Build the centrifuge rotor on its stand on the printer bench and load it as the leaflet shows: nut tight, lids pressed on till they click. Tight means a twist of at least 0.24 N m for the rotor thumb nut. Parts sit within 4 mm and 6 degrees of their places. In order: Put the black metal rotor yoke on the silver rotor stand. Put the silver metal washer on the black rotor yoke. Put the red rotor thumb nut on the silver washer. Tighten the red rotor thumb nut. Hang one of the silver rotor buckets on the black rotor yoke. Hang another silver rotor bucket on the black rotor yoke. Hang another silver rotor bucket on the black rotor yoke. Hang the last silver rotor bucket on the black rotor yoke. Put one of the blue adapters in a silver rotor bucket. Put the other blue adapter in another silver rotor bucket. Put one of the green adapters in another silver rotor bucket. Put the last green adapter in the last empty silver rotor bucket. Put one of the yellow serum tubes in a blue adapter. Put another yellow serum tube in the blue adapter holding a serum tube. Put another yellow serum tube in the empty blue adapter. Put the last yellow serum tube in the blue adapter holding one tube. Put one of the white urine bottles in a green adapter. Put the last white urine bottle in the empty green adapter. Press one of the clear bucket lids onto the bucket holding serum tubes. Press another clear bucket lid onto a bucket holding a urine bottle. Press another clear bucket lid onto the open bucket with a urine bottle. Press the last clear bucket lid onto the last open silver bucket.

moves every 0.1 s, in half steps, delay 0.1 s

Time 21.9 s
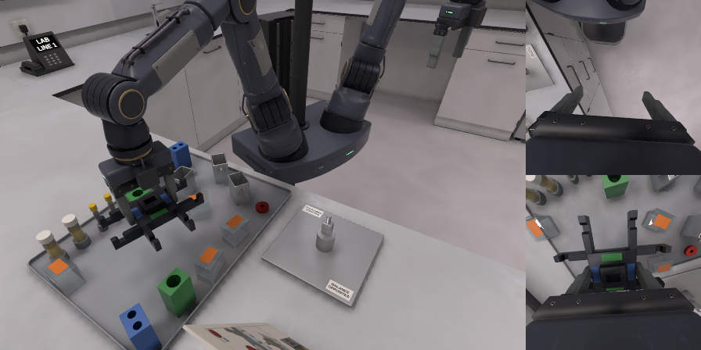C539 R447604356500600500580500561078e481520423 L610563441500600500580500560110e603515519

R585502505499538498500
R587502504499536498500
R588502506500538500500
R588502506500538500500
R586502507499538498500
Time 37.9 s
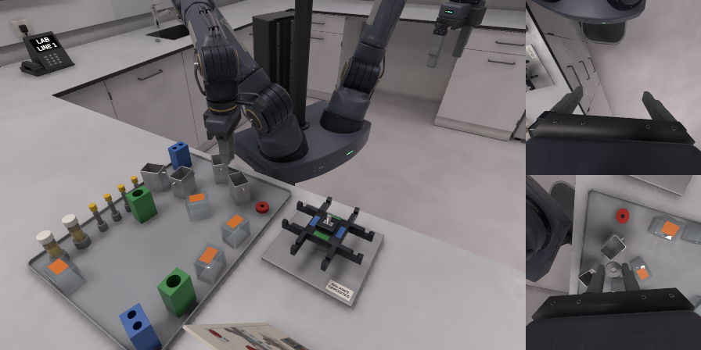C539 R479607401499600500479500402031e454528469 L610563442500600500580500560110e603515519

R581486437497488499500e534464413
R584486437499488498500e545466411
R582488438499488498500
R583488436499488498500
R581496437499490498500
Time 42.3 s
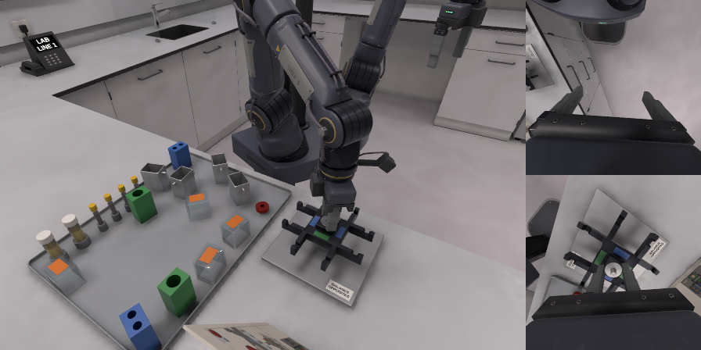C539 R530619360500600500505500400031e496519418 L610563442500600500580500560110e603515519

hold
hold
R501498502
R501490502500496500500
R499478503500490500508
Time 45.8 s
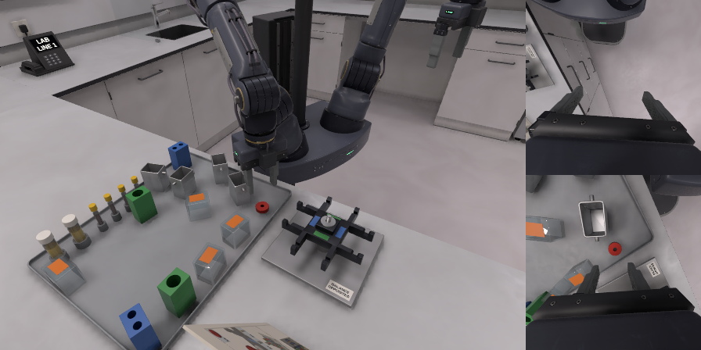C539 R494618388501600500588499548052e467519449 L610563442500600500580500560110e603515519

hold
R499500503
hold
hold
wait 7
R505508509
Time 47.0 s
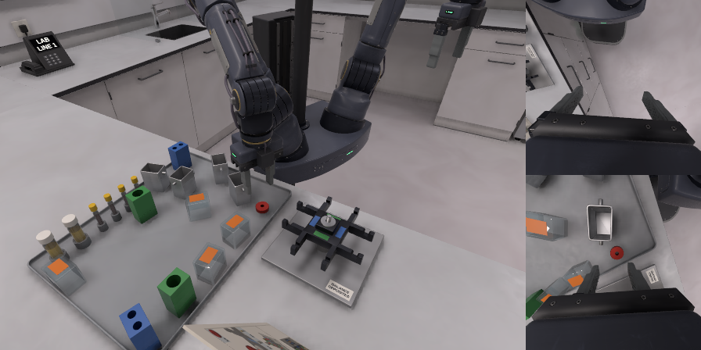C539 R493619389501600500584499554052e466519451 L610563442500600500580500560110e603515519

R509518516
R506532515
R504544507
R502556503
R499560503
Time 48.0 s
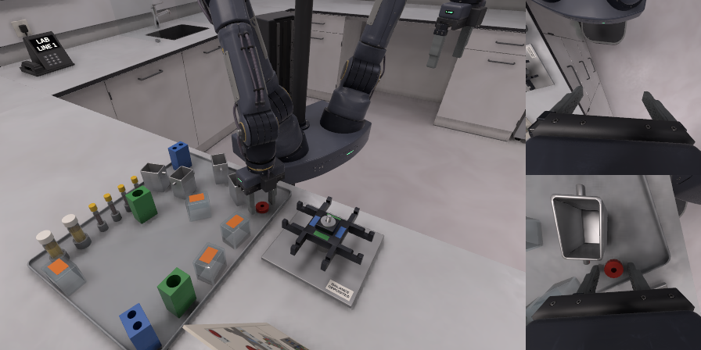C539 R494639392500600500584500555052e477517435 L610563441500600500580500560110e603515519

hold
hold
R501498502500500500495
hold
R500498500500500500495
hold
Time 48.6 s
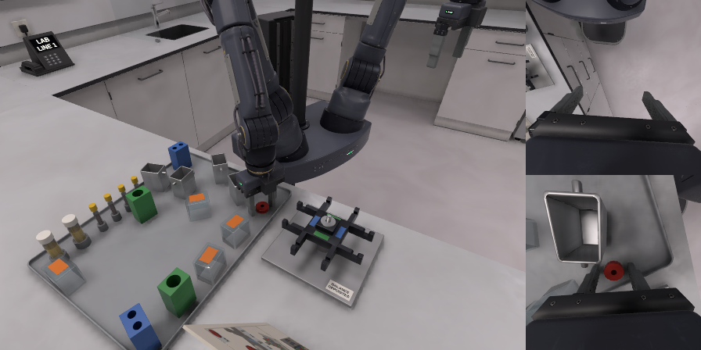C539 R494640392500600500584499555052e478517433 L610563441500600500580500560110e603515519

R499500503500500500495
hold
R499498503500500500495
R499498503498500501495
hold
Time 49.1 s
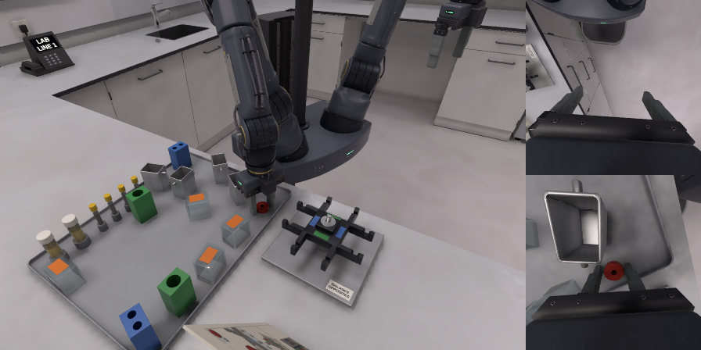C539 R494640392500600500584499555038e478517433 L610563441500600500580500560110e603515519

R501500502500500500495
hold
R498498501500500500495
hold
R499500503500500500495
R501498502500500500504
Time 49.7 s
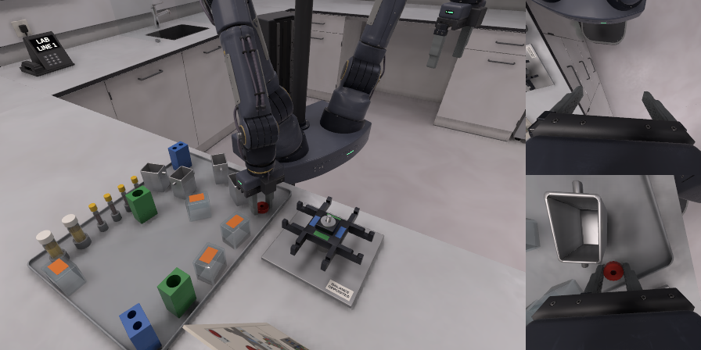C539 R494640392500600500584500555035e478517433 L610563441500600500580500560110e603515519

R501484502
R500468500500498500500
R501460502500486500500
R503456501500474500500
R505458497500468500500
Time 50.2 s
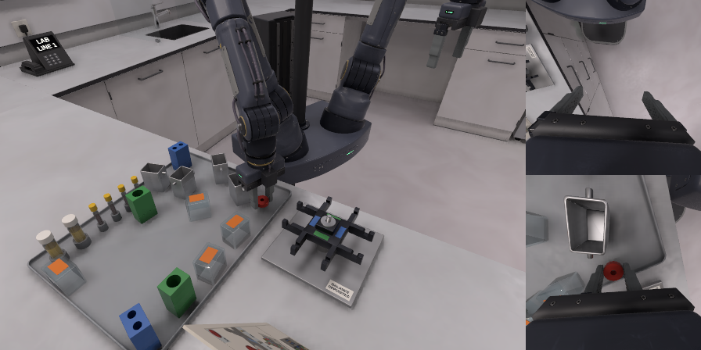C539 R495633392500600500578500563035e472517441 L610563442500600500580500560110e603515519

R508460493500466500500
R511464491500468500500
R513466490500468500500
R515470490500470500500
R513478490500476500500
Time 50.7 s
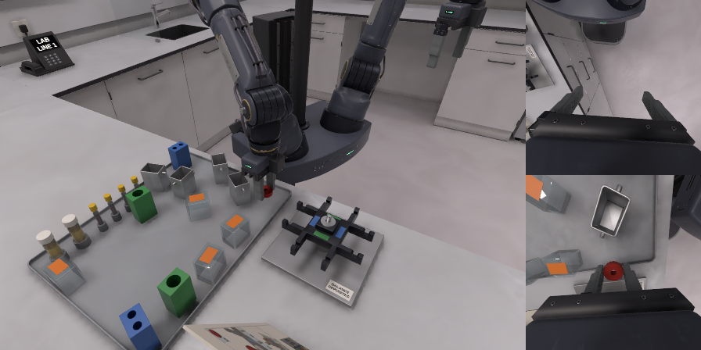C539 R497624389500600500557500582035e469518445 L610563442500600500580500560110e603515519

R507488496500488500500
R503496501
hold
hold
R506492494500488500500
R516482487500476500500
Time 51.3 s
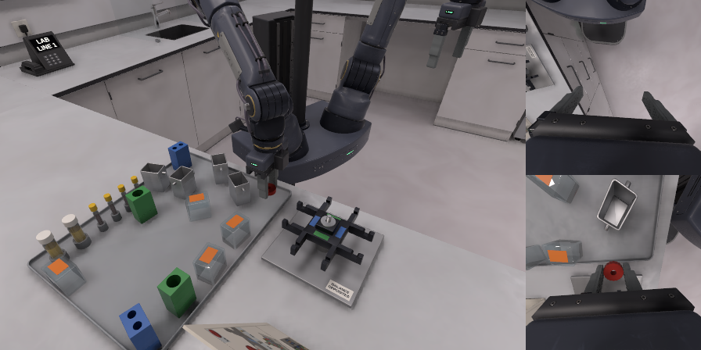C539 R499622388500600500551500586035e469518445 L610563441500600500580500560110e603515519

R523478480500470500500
R529480477500468500500
R533484473499466498500
R534486470499466498500
R535486469500464500500
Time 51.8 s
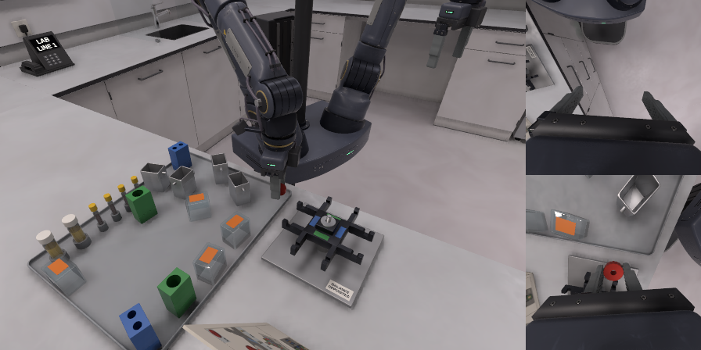C539 R505617382500600500525500597035e472518440 L610563441500600500580500560110e603515519

R536486471500464500500
R536486471500466500500
R536486471500466500500
R538486470499464498500
R537486468499464498500
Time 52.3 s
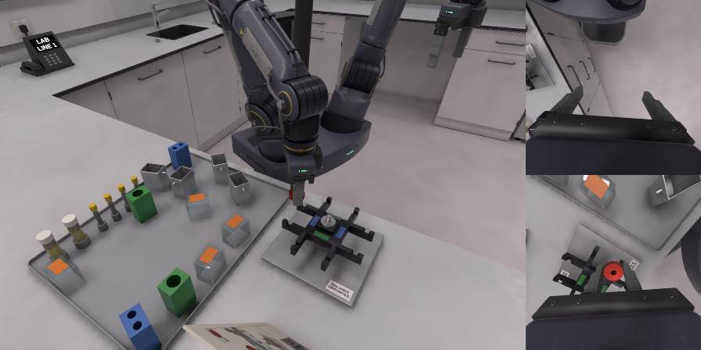C539 R516613373500600501489499599035e482517431 L610563441500600500580500560110e603515519

R537486468500464500500
R537488468498466501500
R536492471497466499500e538502477
R533496473499466498500
R527500478500472500500
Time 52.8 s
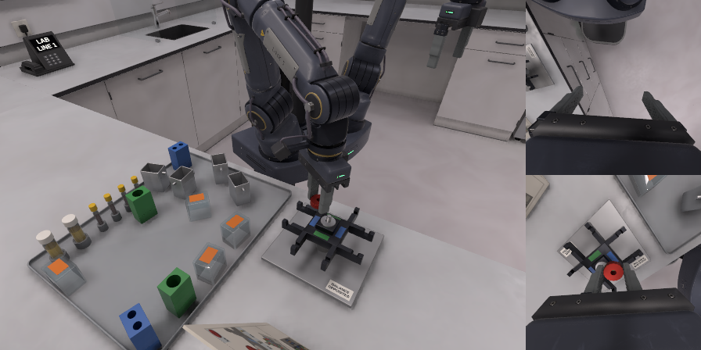C539 R526611364500600501459499591035e490517425 L610563441500600500580500560110e603515519

R519506485500480500500
R510504492
hold
hold
hold
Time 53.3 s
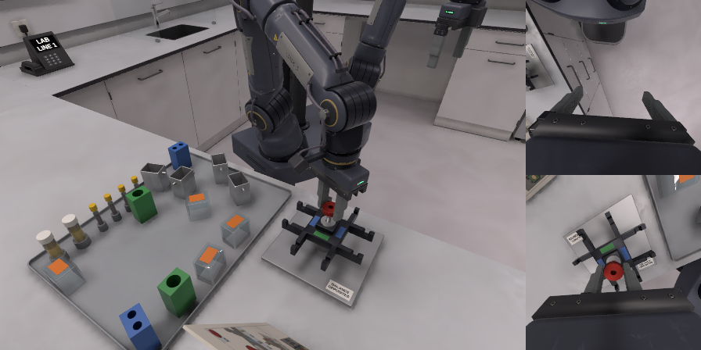C539 R530612360500600501446499584035e494518421 L610563441500600500580500560110e603515519

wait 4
R499504503
R498510501
R498514501
R499516503
R499518503
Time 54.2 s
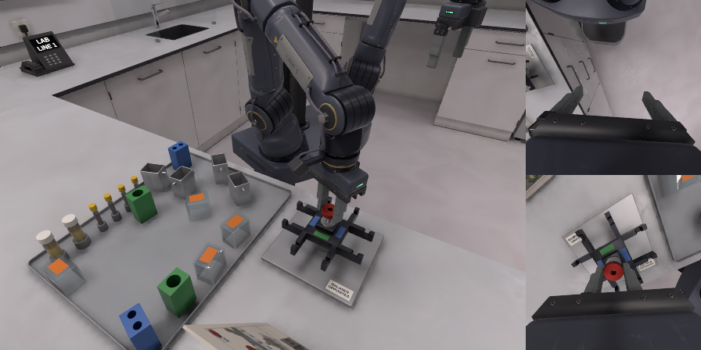C539 R530614360500600501446499584035e495519420 L610563441500600500580500560110e603515519

R499516503
R499508503
R499504503500498500500
hold
hold
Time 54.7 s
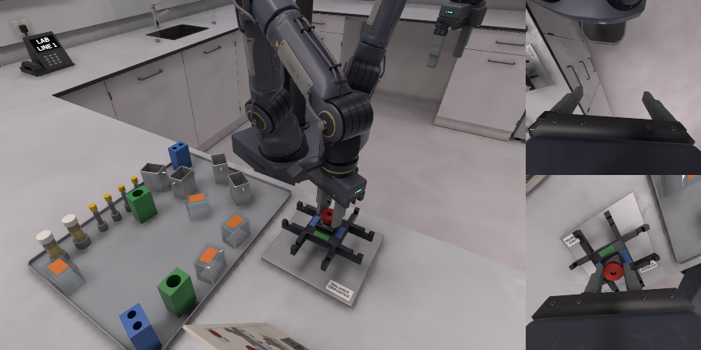C539 R530616360500600500445500584035e496519419 L610563442500600500580500560110e603515519

hold
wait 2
R500504504500546500500
R500504504500590500500
R500504504500608500500
R500504504500608500500
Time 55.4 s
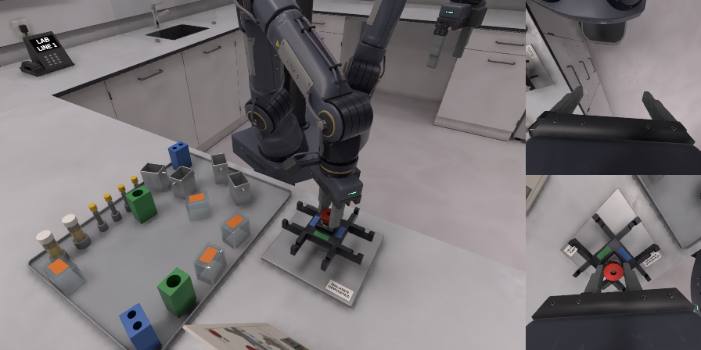C539 R530616360500600500475500597035e497519419 L610563441500600500580500560110e603515519

R500504504500610500500
R500504504500610500500
R502504503500608500500e524498507
R503504505500610500500
R503504505500612500500
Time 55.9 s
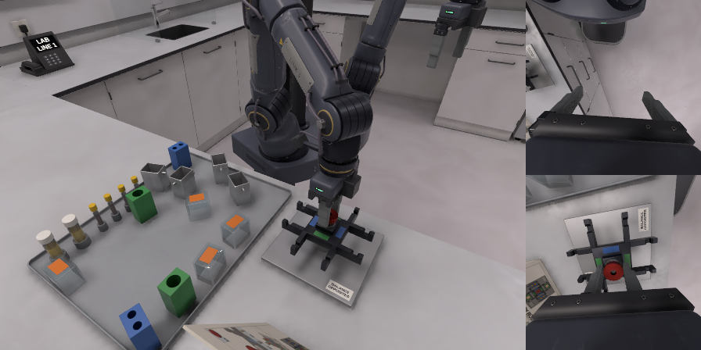C539 R530617360500600500569500572035e501518421 L610563442500600500580500560110e603515519

R502504503500610500500
R502504503500610500500
R502504503500610500500e535500510
R504504503500612500500
R504504503500610500500
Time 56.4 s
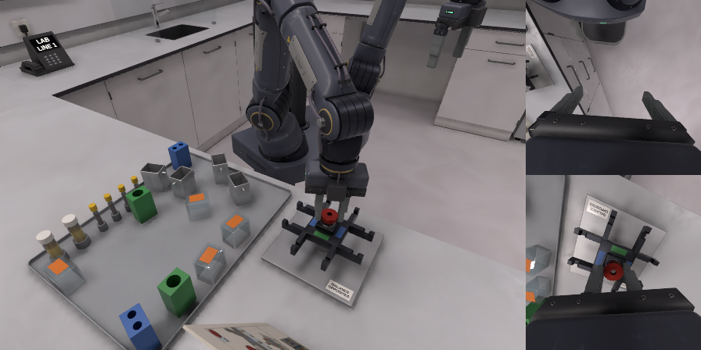C539 R530617360500600500598500478035e507517424 L610563441500600500580500560110e603515519

R503504501500610500500
R503504501500610500500
R503504501499610498500
R501504502500612500500e558508514
R501504502500610500500
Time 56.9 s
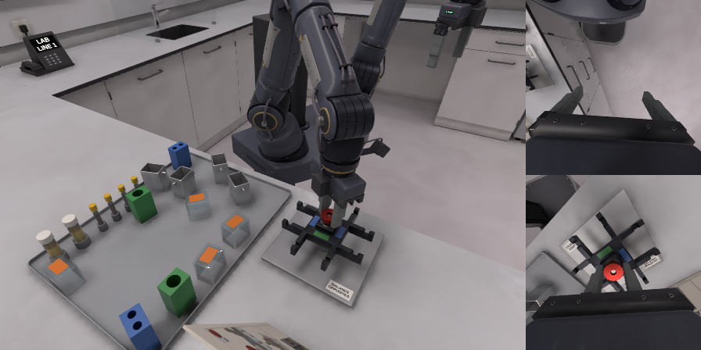C539 R530617360500600500532500405035e518518426 L610563442500600500580500560110e603515519

R501504502500608500500
R501504502500608500500
R500502500500602500500
R501502502500564500500
R501502502498522501500
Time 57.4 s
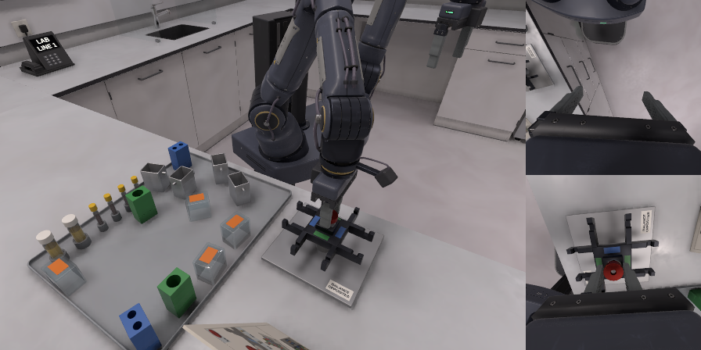C539 R531617360500600500433500426035e534522430 L610563442500600500580500560110e603515519

hold
hold
R501502502500500500514
R501502502500500500510
hold
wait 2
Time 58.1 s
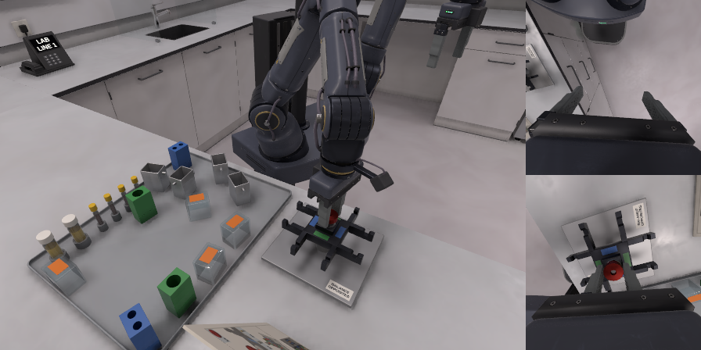C539 R531617360499600500429499429039e535523430 L610563442500600500580500560110e603515519

hold
hold
R499502503
R498504501500494500500
R498504501500456500500
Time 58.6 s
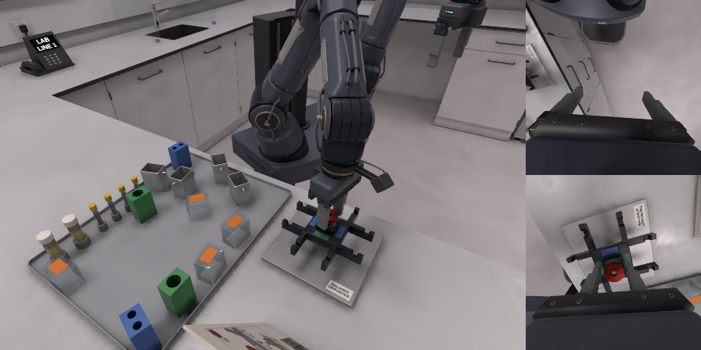C539 R531618360499600500431499428045e535523429 L610563442500600500580500560110e603515519

R498500501500416500500
R497498504499400498500
R497498504500396500500
R498498501500394500500
R498498501500396500500
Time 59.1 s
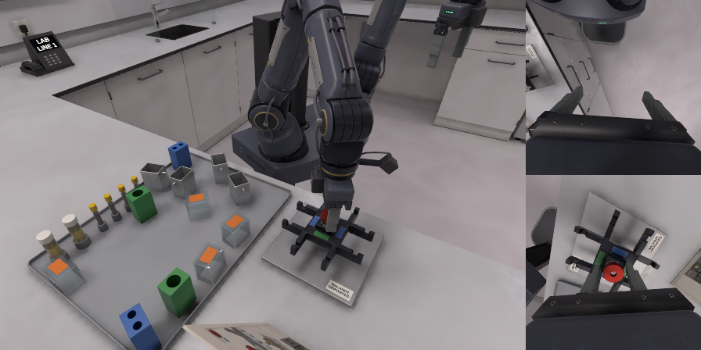C539 R530618360500600499514500401045e521519427 L610563442500600500580500560110e603515519

R499498503500398500500
R501498502500396500500
R500498500500398500500
R498500501500394500500
R499500503500396500500
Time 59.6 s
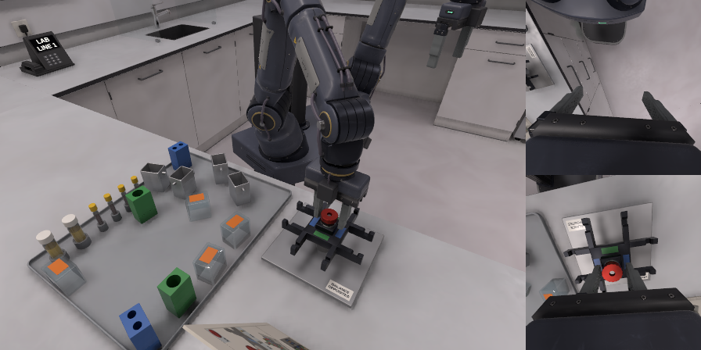C539 R530618360500600499590500456045e509518423 L610563441500600500580500560110e603515519

R499498503500394500500
R499498503500394500500
R499498503500394500500e484502493
R499498503500396500500
R499498503500396500500
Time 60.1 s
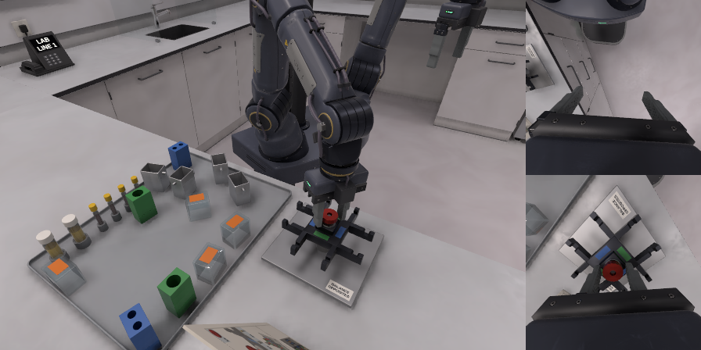C539 R531618360500600500591500542045e504518421 L610563441500600500580500560110e603515519

R498500501500396500500
R498500501500394500500
R499498503500398500500
R499498503500394500500
R499498503500396500500
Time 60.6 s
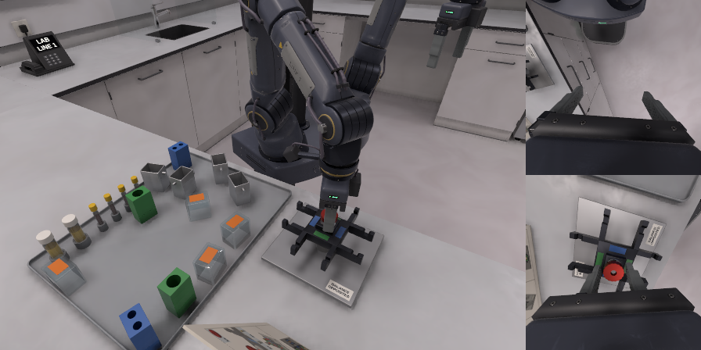C539 R531618360500600501506499600045e498519419 L610563441500600500580500560110e603515519

R499498503500394500500
R500498500500396500500
R500500500500396500500
R499500503500398500500
R499498503499404498500
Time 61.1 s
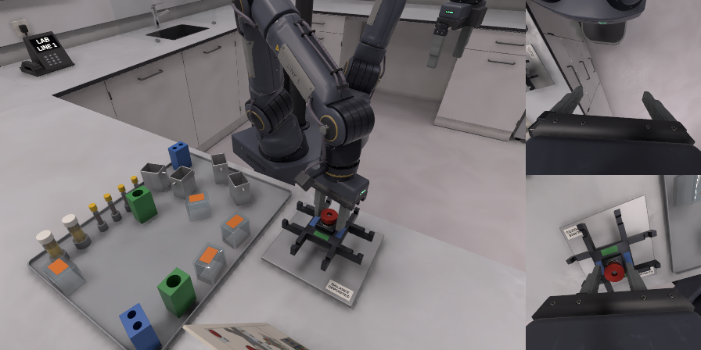C539 R531618360499600501426499567045e495520417 L610563441500600500580500560110e603515519

R499498503499440498500
R499498503500478500500
hold
R501500502500500500495
hold
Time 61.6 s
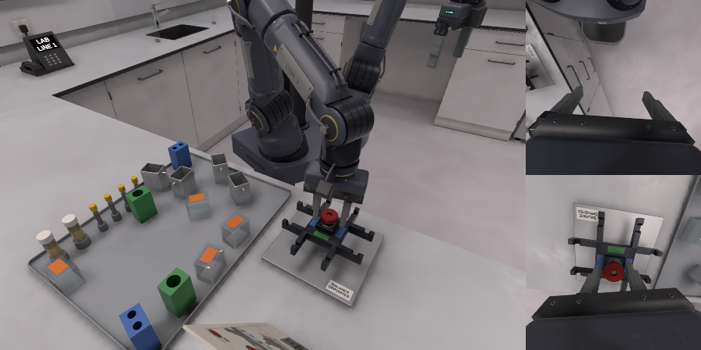C539 R531618360500600501407499536045e493520417 L610563441500600500580500560110e603515519

R499498503498500501495
hold
hold
R498500501500500500495
hold
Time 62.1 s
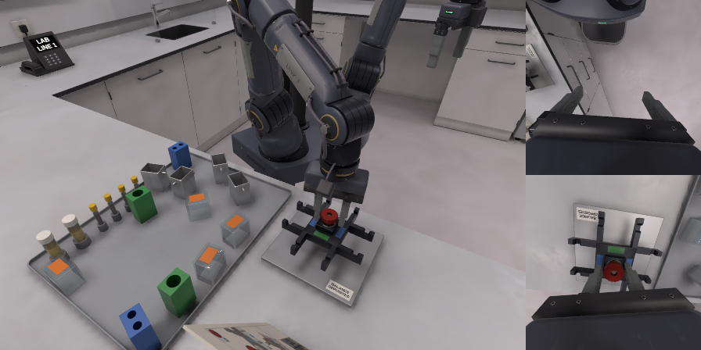C539 R530618360499600500406499535035e493520417 L610563442500600500580500560110e603515519

R501498502499500498495
R501498502
hold
R501498502500508500500
R501498502500546500495e513498502
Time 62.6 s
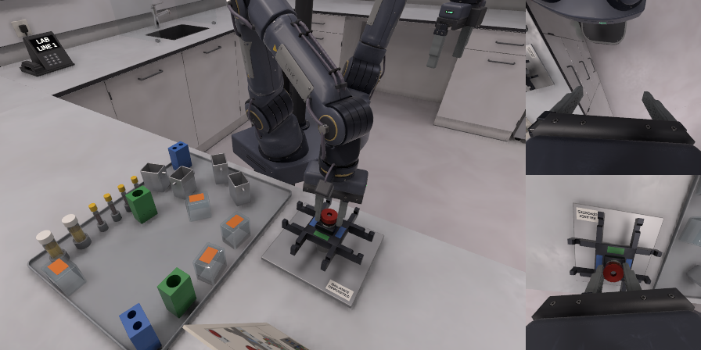C539 R530618360500600500407500536034e493520417 L610563441500600500580500560110e603515519

R501498502500586500500
R501498502500604500504
R500498500500608500500
R500498500500610500500
R500498500500610500500
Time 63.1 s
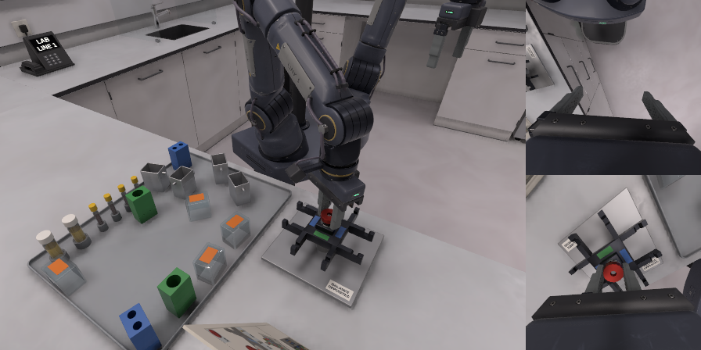C539 R530618360500600501463499593033e496519418 L610563441500600500580500560110e603515519

R500498500500612500500
R500498500500608500500
R503498501500608500500e523496508
R503498501500608500500
R503498501500610500500
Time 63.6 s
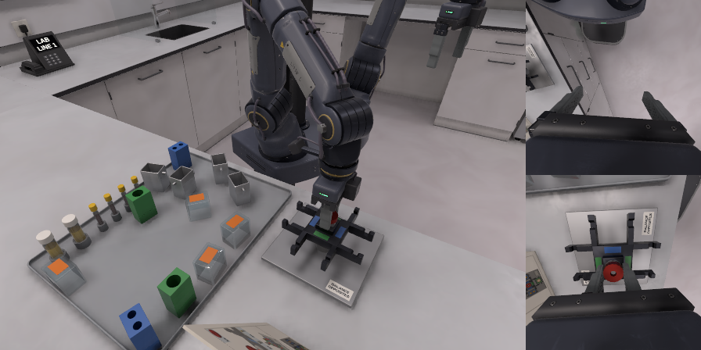C539 R530618360500600501568499574033e501518420 L610563441500600500580500560110e603515519

R500498500500612500500
R500498500498610501500
R502498499498608501500
R502498499500610500500e534498511
R503496501500608500500
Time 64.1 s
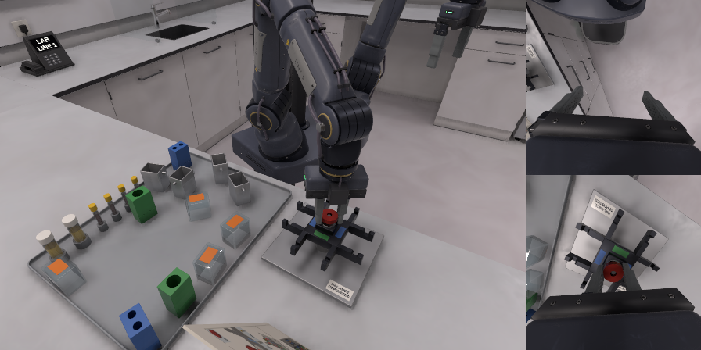C539 R530618360501600500599500490033e505518422 L610563441500600500580500560110e603515519

R503496501498608501500
R501496502498608501500
R501496502500608500500
R501496502500612500500
R503496501500608500500e555508513
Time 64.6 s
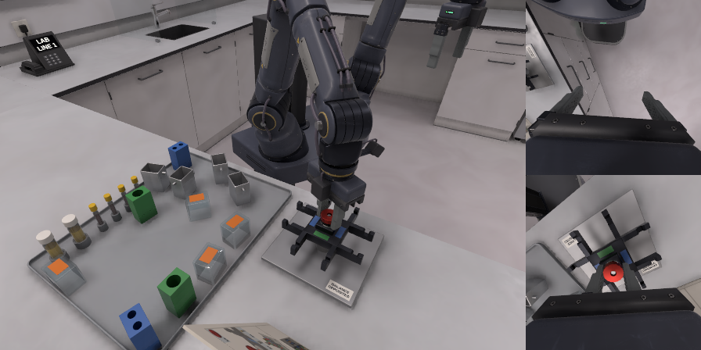C539 R530618360500600500543500410033e515518425 L610563441500600500580500560110e603515519

R503496501500608500500
R503496501500610500500
R503496501500608500500
R502496499500610500500
R502496499500608500500
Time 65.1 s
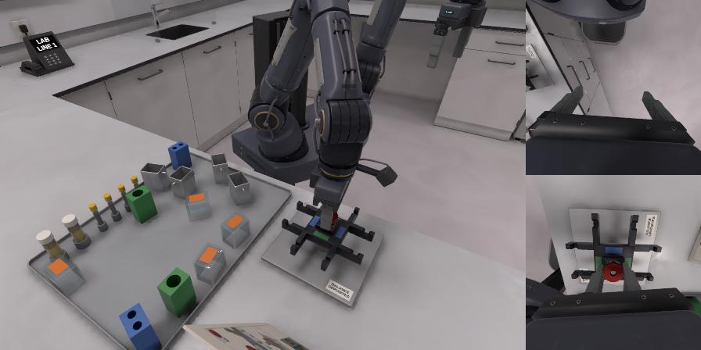C539 R530618360500600500446500416033e529521428 L610563441500600500580500560110e603515519

R502496499500610500500
R502496499498602501500
R502496499498564501500
hold
hold
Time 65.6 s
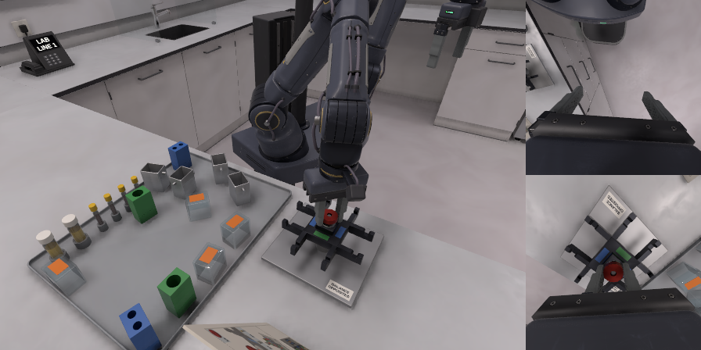C539 R530618360500600500402500479033e543527430 L610563441500600500580500560110e603515519

hold
R502496499500500500514
R502496499500500500512
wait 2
R497498504
hold
